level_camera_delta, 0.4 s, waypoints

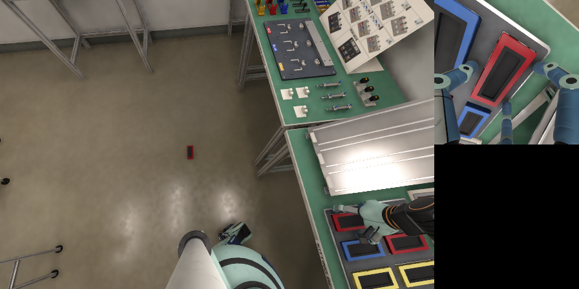R 467 653 -12, 0 100 0, -13 0 99, 95, tips 0 -57 146, 47 28 147, -47 28 147. Base. Head 60 69. Camera 1504, 0 93 36, 100 0 0

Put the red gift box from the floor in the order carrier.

R500494500500500500499t500502500i500500500m500500500 E499500
